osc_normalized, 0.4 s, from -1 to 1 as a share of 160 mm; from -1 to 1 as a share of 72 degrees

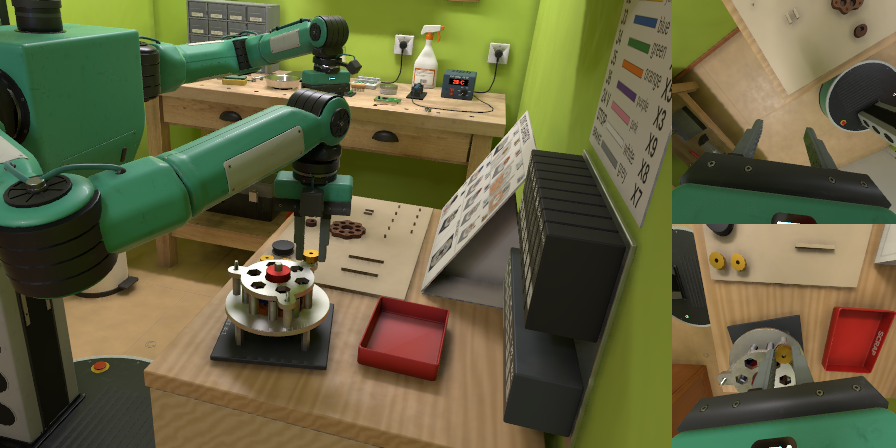R 591 -146 120, 0 0 -100, 99 17 0, 23. L 470 429 184, 0 0 -100, -70 -71 0, 60. Camera 766 -878 503, -17 90 -41, 98 21 6

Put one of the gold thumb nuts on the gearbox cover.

[-0.001, -0.003, 0.000, -0.007, 0.001, -0.004, 0.34, 0.000, 0.003, -0.001, 0.000, 0.000, 0.000, -0.10]
